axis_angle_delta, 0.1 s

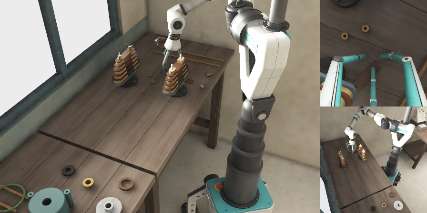R 251 -550 16, 13 -3 -99, -69 -72 -7, 47, tips 0 -30 199, 26 15 199, -27 14 199. Base. Camera 546 1007 1051, -12 -77 -63, -98 17 -3

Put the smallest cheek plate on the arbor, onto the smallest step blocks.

position: 1.0 -2.7 -0.3; rotation: -0.48 -0.88 0.07 0.3; gripper: 4.9; thumb: 0.0 0.0 0.0; index: 0.0 0.0 0.0; middle: 0.0 0.3 0.1
